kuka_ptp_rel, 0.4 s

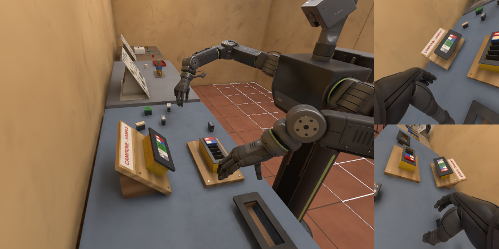R joints 109 73 -116 104 110 -47 -27, 502 -297 120, -1 0 -100, 66 75 0, 58, tips 12 4 105, 20 74 106, 5 75 105, -8 34 55, -18 33 50. L joints 116 74 -113 116 -95 53 -159, 500 280 172, 0 0 -100, -91 41 0, 81, tips 13 10 103, 18 -89 104, 3 -90 105, -11 -90 102, -24 -88 86. Torso joints 696. Base. Camera 748 598 539, -25 -82 -51, -96 27 4

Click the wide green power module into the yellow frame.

R: PTP_REL {A1 -5.77, A2 -0.63, A3 4.57, A4 -16.33, A5 13.65, A6 -12.03, A7 -28.18}
R: GRIP(57.3)
